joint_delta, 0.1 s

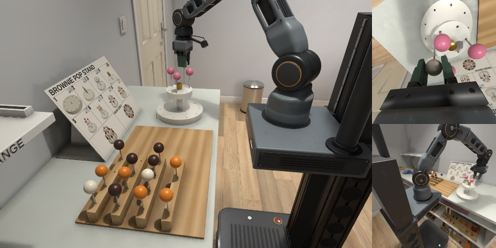R joints 36 29 92 0 59 155, 458 -292 235, 1 0 -100, 20 98 0, 32. Torso joints 593. Base. Camera 295 760 539, 13 -85 -50, -99 -14 -1

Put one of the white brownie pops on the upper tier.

R496504496497497506496 B500500500
